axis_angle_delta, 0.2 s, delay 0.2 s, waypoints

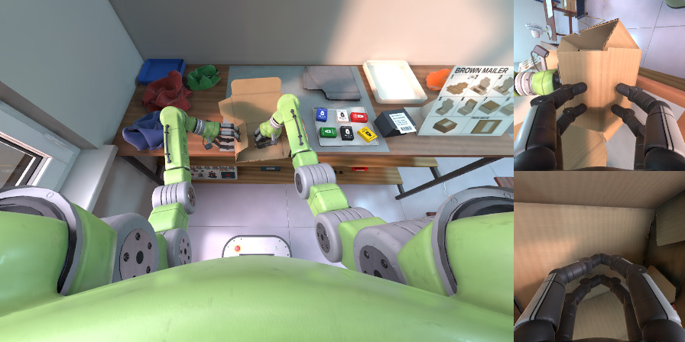R 586 -12 16, -3 42 -91, -9 90 42, 0, tips 19 -3 144, 18 5 146, -18 5 147, -18 -3 146. L 559 98 82, 8 -79 -61, -6 61 -79, 41, tips 18 31 146, 18 -26 145, -18 -27 145, -18 27 146. Base. Head 0 64. Camera 92 1 725, 44 0 -90, 0 -100 0

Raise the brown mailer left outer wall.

right position: -0.3 0.0 -1.1; rotation: 0.25 0.94 0.22 0.6; gripper: 0.0; thumb: 0.0 2.9 -2.1; index: 0.0 -4.6 -4.0; middle: 0.0 -4.6 -4.0; ring: 0.0 4.4 -3.8
left position: 0.1 -0.1 -0.1; rotation: 0.86 0.50 -0.01 0.4; gripper: 6.3; thumb: 0.0 0.5 0.0; index: 0.0 -1.7 0.2; middle: 0.0 -1.0 0.1; ring: 0.0 1.0 0.1
base: 0.0 0.0 0.0
head: -0.5 0.0
